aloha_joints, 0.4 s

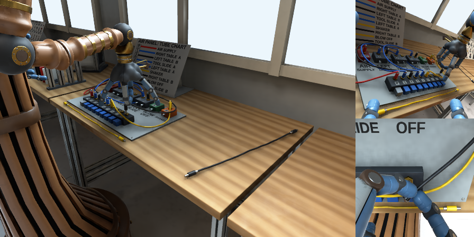R joints -9 -26 -7 121 -3 -95 149, 322 -151 92, 0 0 -100, -70 -72 0, 0, tips 0 -9 165, 121 0 174, 0 9 166, -121 0 175. L joints 13 -56 33 98 126 -90 34, 122 297 244, 84 -55 2, -19 -26 95, 195, tips 0 110 179, 110 0 179, 0 -109 179, -109 0 179. Torso joints 622. Camera -220 -1006 505, 63 64 -44, 72 -70 0
[0.227, -0.972, 0.576, 1.707, 2.197, -1.567, 0.585, 1.00, 0.000, 0.110, 0.179, 0.110, 0.000, 0.179, 0.000, -0.109, 0.179, -0.109, 0.000, 0.179, -0.162, -0.455, -0.119, 2.109, -0.055, -1.655, 2.604, 0.00, 0.000, -0.009, 0.165, 0.121, 0.000, 0.174, 0.000, 0.009, 0.166, -0.121, 0.000, 0.175, 0.622]

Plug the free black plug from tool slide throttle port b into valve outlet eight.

[0.227, -0.972, 0.575, 1.707, 2.197, -1.567, 0.585, 1.00, 0.000, 0.110, 0.179, 0.110, 0.000, 0.179, 0.000, -0.110, 0.179, -0.110, 0.000, 0.179, -0.162, -0.455, -0.119, 2.109, -0.055, -1.655, 2.604, 0.00, 0.000, -0.003, 0.160, 0.121, 0.000, 0.174, 0.000, 0.000, 0.159, -0.121, 0.000, 0.175, 0.622]
